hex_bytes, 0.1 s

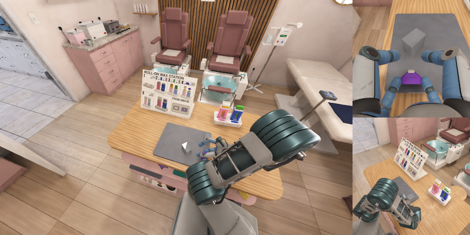R 149 636 317, -75 62 24, 63 56 54, 67, tips 0 -42 156, 41 0 157, 0 44 157, -44 0 157. Base. Camera 1566, 0 74 67, 100 0 0

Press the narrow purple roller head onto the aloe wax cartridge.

7EE8137E88AC8AB8039A2800800800800800800800800800800800800800800800
